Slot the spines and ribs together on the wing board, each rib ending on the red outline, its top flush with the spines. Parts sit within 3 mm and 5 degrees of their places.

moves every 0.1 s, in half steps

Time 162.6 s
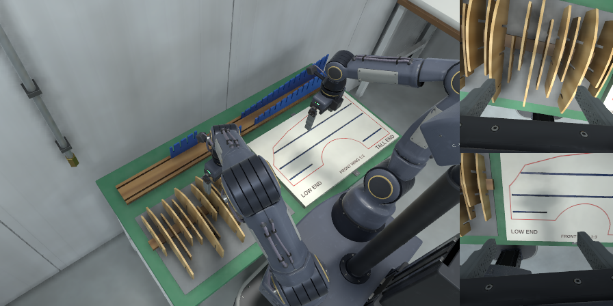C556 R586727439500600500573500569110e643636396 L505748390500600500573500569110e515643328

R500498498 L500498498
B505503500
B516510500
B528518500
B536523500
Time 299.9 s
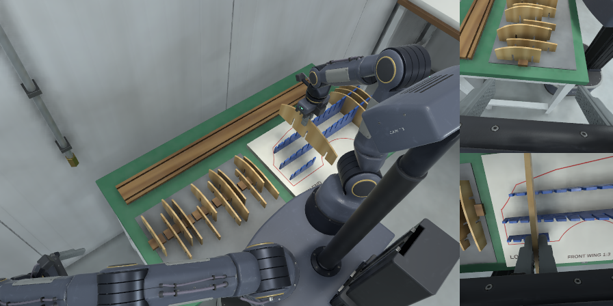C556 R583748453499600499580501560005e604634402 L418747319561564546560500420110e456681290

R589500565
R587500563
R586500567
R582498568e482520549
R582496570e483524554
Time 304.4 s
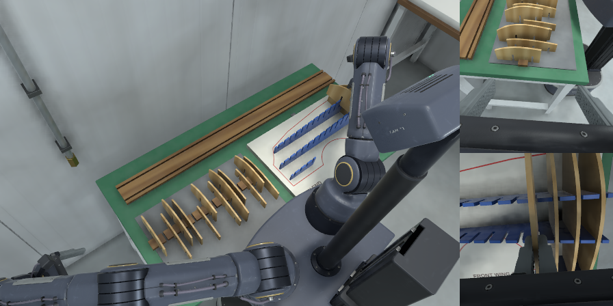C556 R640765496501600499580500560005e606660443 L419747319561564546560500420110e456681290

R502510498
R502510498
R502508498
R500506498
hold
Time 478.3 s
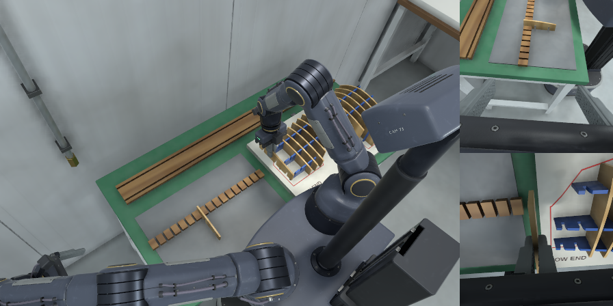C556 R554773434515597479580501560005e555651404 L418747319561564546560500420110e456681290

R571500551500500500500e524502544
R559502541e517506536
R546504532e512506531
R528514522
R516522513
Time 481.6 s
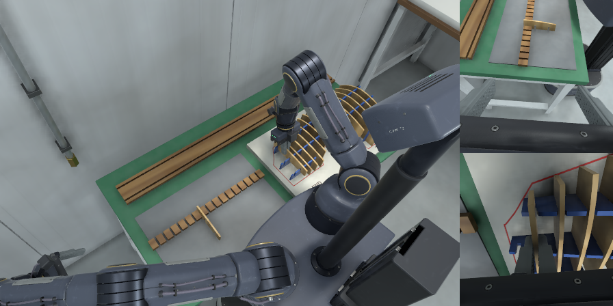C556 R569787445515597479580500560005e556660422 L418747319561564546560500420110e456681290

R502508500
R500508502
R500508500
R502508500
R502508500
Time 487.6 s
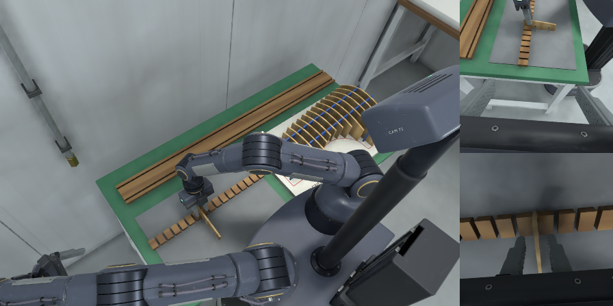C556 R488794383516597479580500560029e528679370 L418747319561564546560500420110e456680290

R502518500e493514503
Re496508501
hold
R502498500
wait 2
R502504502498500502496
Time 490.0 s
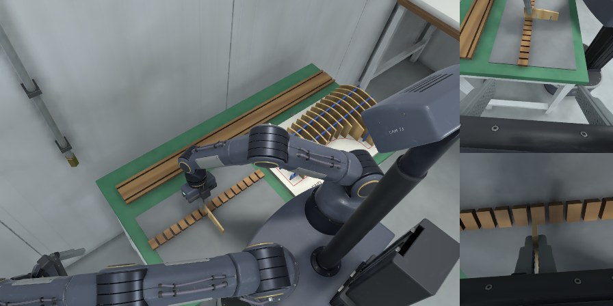C556 R491784385515597479580501560005e532671372 L418747319561564546560500420110e456680290

R565464552e527456520
R575470560e528458530
R578474559e528462532
R582478560
R580482555
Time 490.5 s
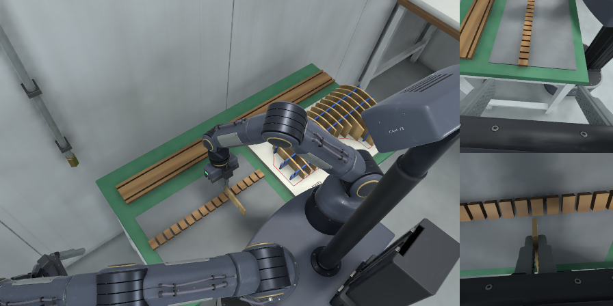C556 R511777400515597478580501560005e540660380 L418747319561564546560500420110e456680290

R582486556
R580488555
R582492560e523482537
R581494562
R581496562
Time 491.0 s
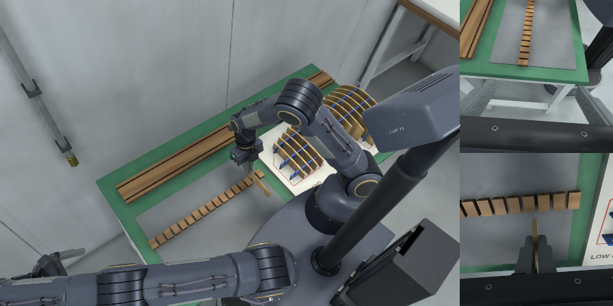C556 R532774416515597478580501560005e548653391 L418747319561564546560500420110e456681290

R583498564
R583500562
R582498560e523496546
R574498556e520500541
R562500547
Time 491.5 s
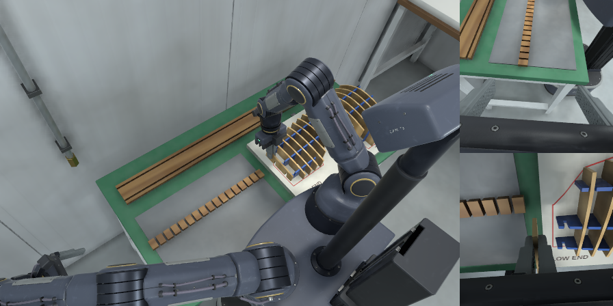C556 R554774432515597478580501560005e555651405 L418747319561564546560500420110e456681290

R551502539
R541506531
R528516522
R518522514
R509524504
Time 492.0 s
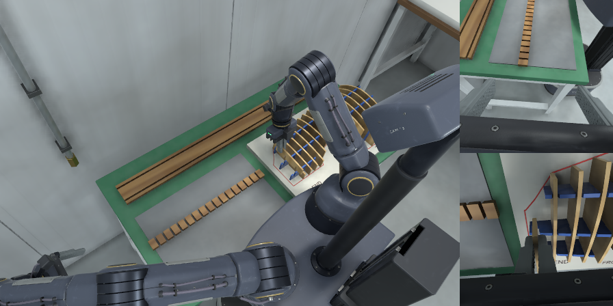C556 R563777440515596478580501560005e558653413 L418747319561564546560500420110e456681290

R504520501
R502510498
R500502500
hold
R502500500
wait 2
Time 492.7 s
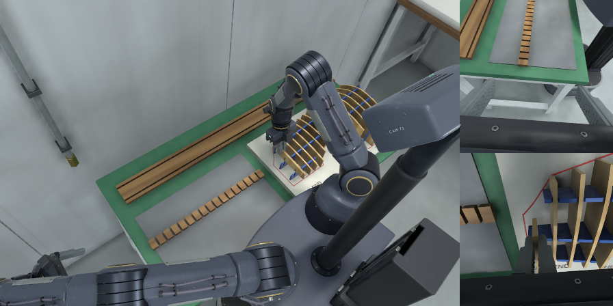C556 R563780440515597479580501560005e557655415 L418747319561564546560500420110e456681290

hold
R502502498
R501504496
R502508498
R502510498
R504510499
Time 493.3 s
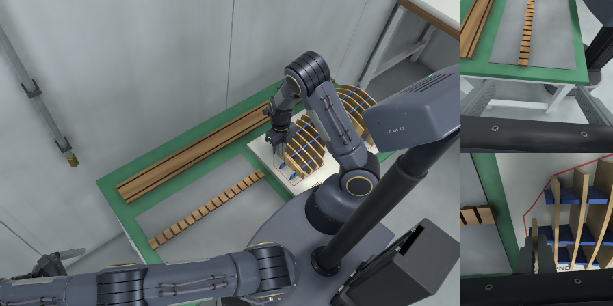C556 R563782439515597479580501560005e556656416 L418747319561564546560500420110e456681290

R504510499
R504510499
R502508498
R502508498
R502508498
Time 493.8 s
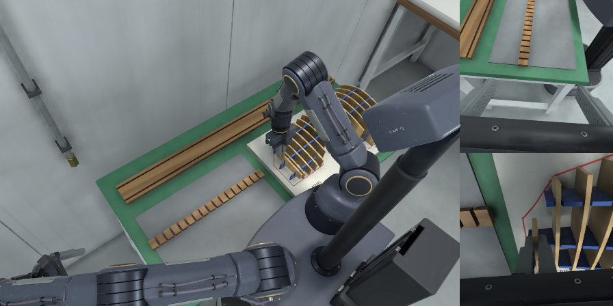C556 R564785439515597479580501560005e555657417 L418747319561564546560500420110e456681290

R500510500
R500510500
R502508500
hold
hold
R502500500
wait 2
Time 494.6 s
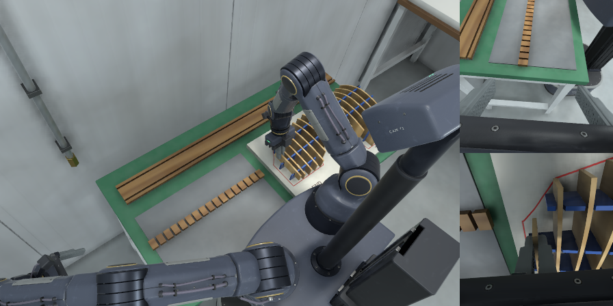C556 R563787439515597479580501560005e554659419 L418747319561564546560500420110e456681290

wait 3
R500502500
R500504502500500498500
R502506502
R502508500500500500500
R502510498
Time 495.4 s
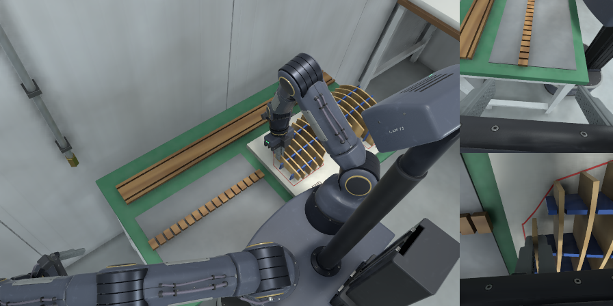C556 R563788440516596479580500560005e553660419 L418747319561564546560500420110e456681290

R502512498
R502512500
R502510502
R502510500
R502510500
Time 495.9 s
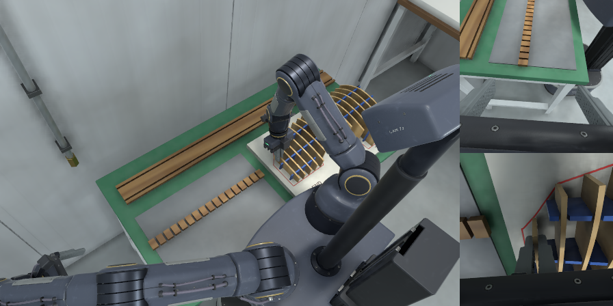C556 R563792440516596479580500560005e552663421 L418747319561564546560500420110e456681290

R502508500
R502504498
R502502498
R502502498
R502504500
R502506500
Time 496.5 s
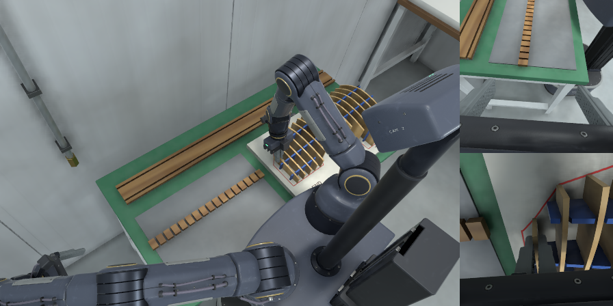C556 R563793439516596479580500560005e552664422 L418747319561564546560500420110e456681290

R502508500
R502510500
R502500500
hold
hold
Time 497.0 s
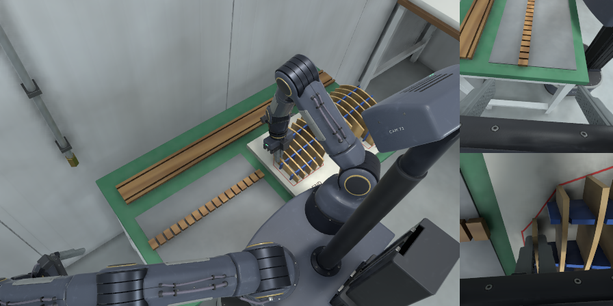C556 R563793440516596479580500560005e552664422 L418747319561564546560500420110e456681290

hold
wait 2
R502500498500500500514
R502500498500500500511
hold
hold
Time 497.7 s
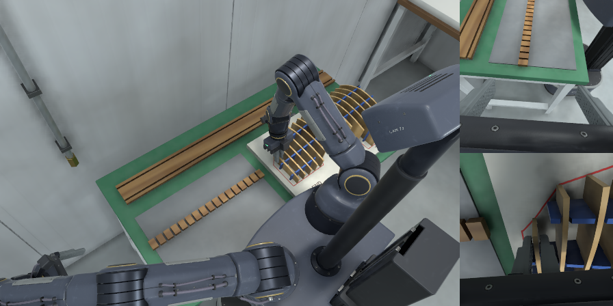C556 R563793439516596479580500560017e552664422 L418747319561564546560500420110e456681290

R502500500
hold
R504492501
R504480501
R502462500
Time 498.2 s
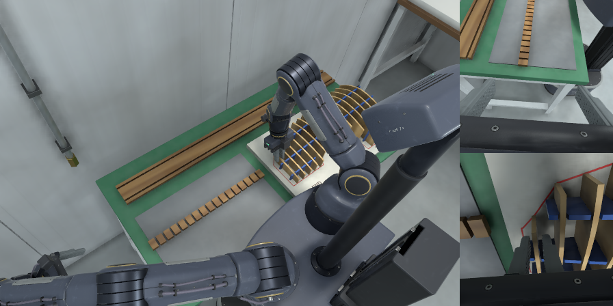C556 R563790440516596479580500560016e553662421 L418747319561564546560500420110e456681290

R498444498
R489430492502500502512
R477420483504500503500
R465420472507500506530
R457428462509500506500e525450417
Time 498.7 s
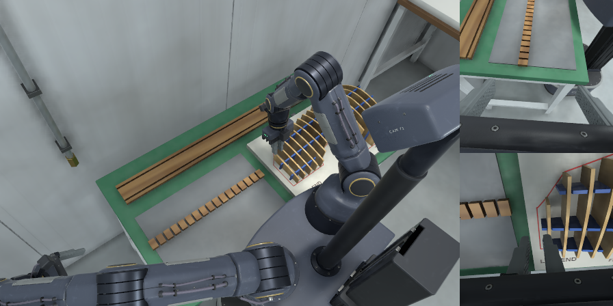C556 R558772436513598482580500560018e560648407 L418747319561564546560500420110e456681290

R450430457509500506540e526458415
R443430458509500508531e529462418
R439428459511500508534e535466421
R441428459511500508500e538474426
R445432462511500508520
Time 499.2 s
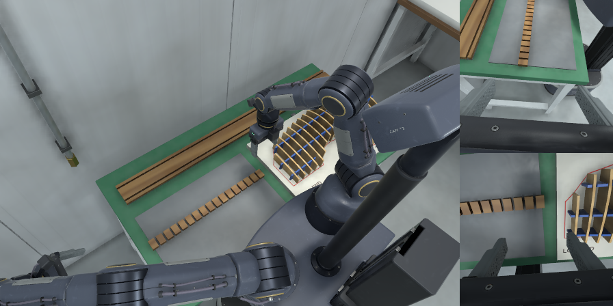C556 R541751424506600493580500560088e569638384 L418747319561564546560500420110e456681290

R450442467509500506500
R457450471507500506510
R467458473505500505500
R476464479505500505505
R483472484
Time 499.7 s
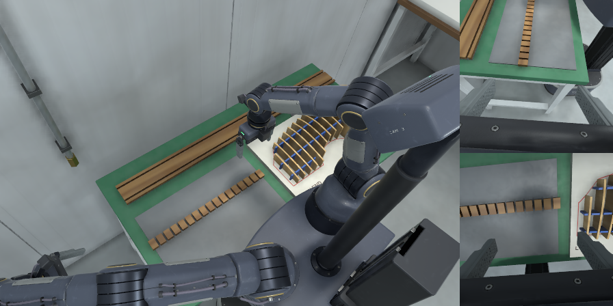C556 R530739417501600499580500560110e576635373 L418747319561564546560500420110e456681291

R490482490502500502500
hold
R500498500
hold
hold
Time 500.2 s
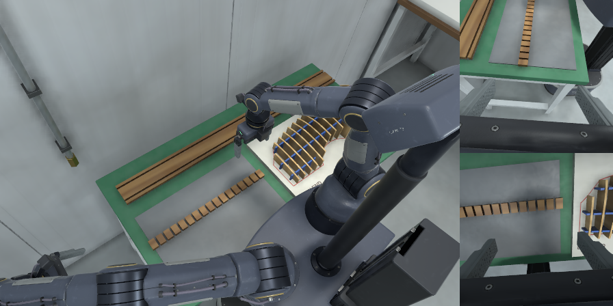C556 R529738416500600500580500560110e577635372 L418747319561564546560500420110e456681291

hold
hold
hold
hold
hold
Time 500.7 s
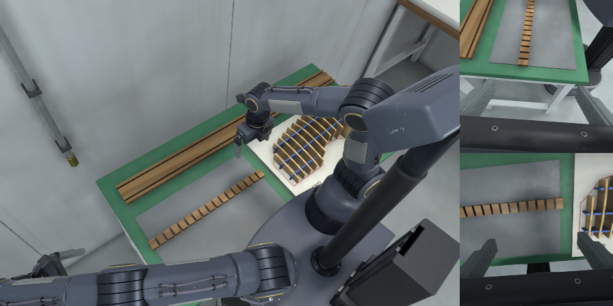C556 R529738416500600500580500560110e577635372 L418747319561564546560500420110e456681290

done
